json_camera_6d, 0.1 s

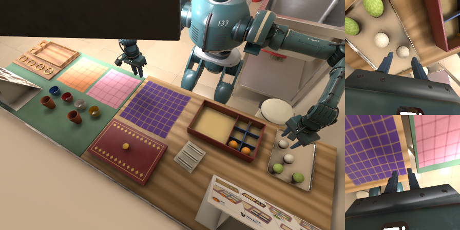R -182 -220 933, 5 53 85, -86 -41 31, 26. L 507 110 756, 5 53 84, -31 -80 52, 50. Base. Camera 785, -5 -53 -85
{"right": {"position": [-0.182, -0.220, 0.933], "rotation": [-0.511, 0.741, -0.436, -0.858, -0.412, 0.306], "gripper": 0.026}, "left": {"position": [0.507, 0.110, 0.756], "rotation": [-0.950, 0.287, -0.124, -0.308, -0.796, 0.520], "gripper": 0.050}, "base": [0.000, 0.000, 0.000]}

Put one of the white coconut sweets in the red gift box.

{"right": {"position": [-0.182, -0.220, 0.933], "rotation": [-0.511, 0.741, -0.436, -0.858, -0.412, 0.306], "gripper": 0.026}, "left": {"position": [0.505, 0.121, 0.772], "rotation": [-0.950, 0.287, -0.125, -0.309, -0.796, 0.521], "gripper": 0.050}, "base": [0.000, 0.000, 0.000]}
